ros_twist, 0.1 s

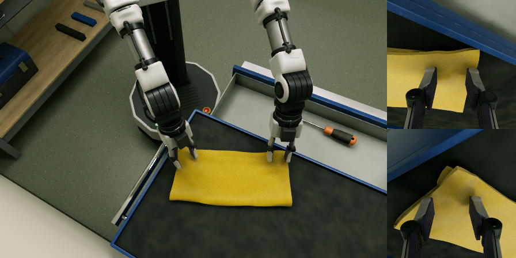R 752 -84 995, 29 9 -95, -31 95 0, 42. L 824 165 994, 35 -13 -93, 34 94 0, 35. Camera 1087 -117 1766, -47 9 -88, 28 96 -5

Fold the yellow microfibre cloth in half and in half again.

right_twist: {linear: {x: -0.005, y: -0.001, z: 0.003}, angular: {x: 0.00, y: 0.00, z: 0.00}}
right_gripper: {position: 0.042}
left_twist: {linear: {x: -0.006, y: -0.001, z: 0.004}, angular: {x: 0.00, y: 0.00, z: 0.00}}
left_gripper: {position: 0.035}
